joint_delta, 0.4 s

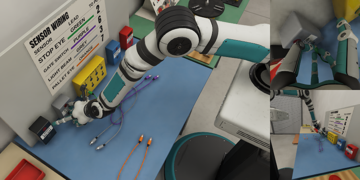R joints -33 67 85 53 -23 159, 705 328 56, 70 8 -71, -72 10 -69, 16, tips 0 -14 143, 89 -29 145, 12 12 145, -11 13 145, -91 -29 146. Torso joints 830. Base. Camera 207 618 958, 30 -49 -82, -86 -51 -1

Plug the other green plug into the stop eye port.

R496505488542495462485t500500500i500500500m496499499r503499499l491496494 B500500500
